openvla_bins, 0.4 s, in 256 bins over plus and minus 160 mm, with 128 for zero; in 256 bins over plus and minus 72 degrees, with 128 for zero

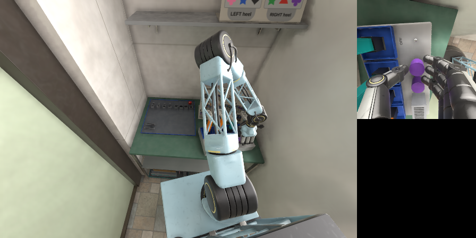R 465 144 950, 4 63 77, 3 77 -63, 41, tips 0 -31 176, 30 24 177, 0 33 179, -30 24 177. Base. Camera 951, 0 -64 -77

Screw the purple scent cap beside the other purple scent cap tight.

128 125 124 128 88 80 85 128 124 128 128 135 129 128 130 127 128 135 129 128 128 128
